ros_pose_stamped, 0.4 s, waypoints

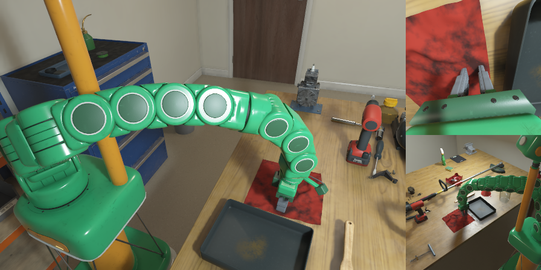R -217 637 774, 0 -9 -100, 100 -3 0, 26. Camera 376 672 1460, -73 -36 -58, -41 91 -6
pose: {position: {x: -0.2175, y: 0.6366, z: 0.7743}, orientation: {x: 0.717, y: 0.696, z: -0.031, w: 0.030}}
gripper: {position: 0.0256}

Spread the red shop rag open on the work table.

pose: {position: {x: -0.2178, y: 0.6368, z: 0.7840}, orientation: {x: 0.728, y: 0.684, z: -0.028, w: 0.031}}
